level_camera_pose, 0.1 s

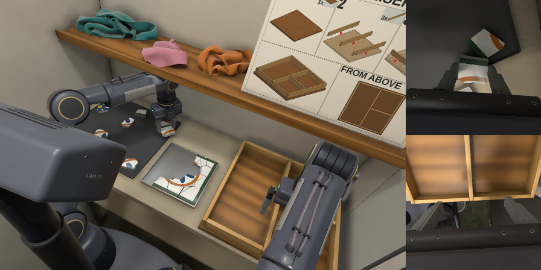R 274 544 278, 0 100 0, 91 0 -41, 110. L -70 673 709, 0 100 0, 85 0 53, 52. Base. Camera 717, 8 70 71, 99 -12 0
R569636319500600500591500459110 L482668427500600500585500553052 B500500500

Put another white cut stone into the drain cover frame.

L487668422500600500592500539048
